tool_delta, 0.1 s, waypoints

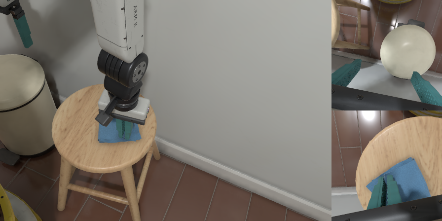R -39 643 380, 0 100 0, -98 0 22, 6. L -374 536 608, 0 100 0, -92 0 39, 110. Camera 1114, 9 81 58, 99 -11 0

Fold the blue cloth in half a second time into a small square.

R499500500500500500498 L500500500500500500500
